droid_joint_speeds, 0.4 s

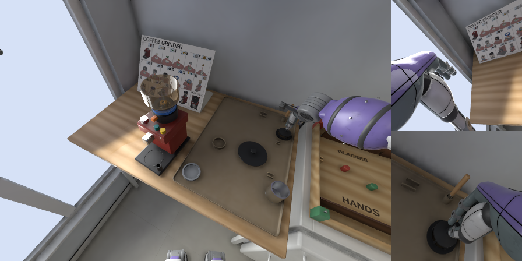R joints 67 56 -84 80 38 -56 79, 524 -397 68, 0 0 -100, 82 -57 0, 3, tips 15 38 124, 23 54 126, 6 57 125, -10 40 62. L joints 81 102 -50 113 93 -70 14, 353 449 425, 11 0 -99, -99 0 -11, 96, tips 15 12 123, 21 -106 124, 4 -106 125, -13 -107 122. Torso joints 542. Base. Head 1 51. Camera 76 2 580, 63 1 -78, 2 -100 0

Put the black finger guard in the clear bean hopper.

[0.17, 0.13, 0.10, 0.43, 0.11, -0.29, -0.16, 1.00, -0.003, -0.001, 0.000, 0.000, 0.000, 0.000, 0.000, 0.000, 0.000, 0.000, 0.001, -0.008, 0.00, 0.00, 0.00, 0.00, 0.00, 0.00, 0.00, 0.00, 0.000, 0.000, 0.000, 0.000, 0.000, 0.000, 0.000, 0.000, 0.000, 0.000, 0.000, 0.000, 0.000, 0.000, 0.000, 0.000, 0.00, 0.00]
